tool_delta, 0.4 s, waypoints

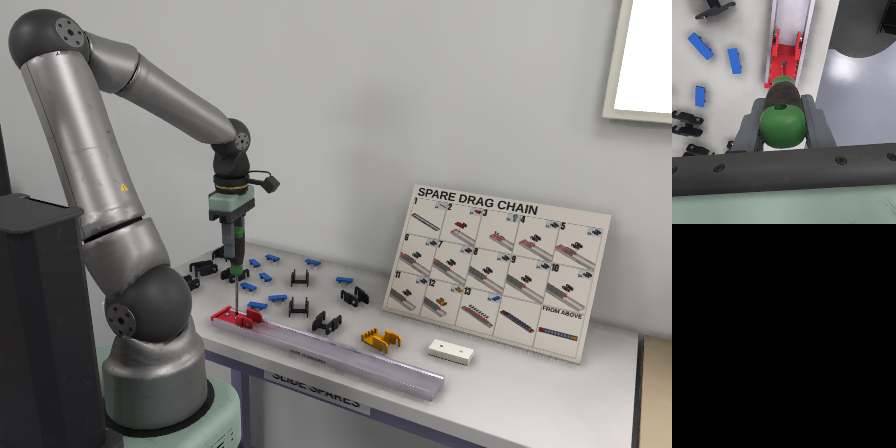R -197 425 1074, 0 100 0, -28 0 -96, 32. Base. Camera 603, 1 32 95, 100 -2 0

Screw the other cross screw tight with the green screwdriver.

R500500503500500530491 B500500500
